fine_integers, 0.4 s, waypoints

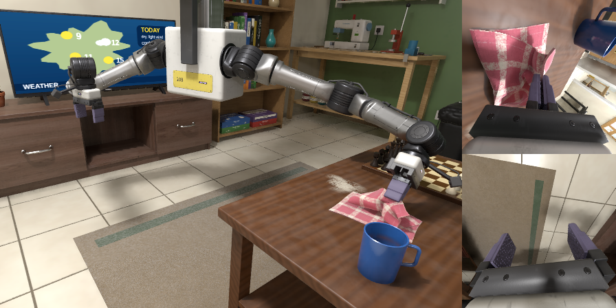R 438 -200 129, 0 0 -100, 0 -100 0, 94. L 282 817 68, 61 -20 -77, 73 -23 64, 2. Camera 1085 820 437, -79 -49 -37, -54 84 4
43796,-20014,12913,31415,4,1,9400,28223,81661,6821,20420,14865,5325,200

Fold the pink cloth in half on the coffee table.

43777,-20077,12921,31410,-195,5,9400,27170,81771,9005,20873,15974,4926,32
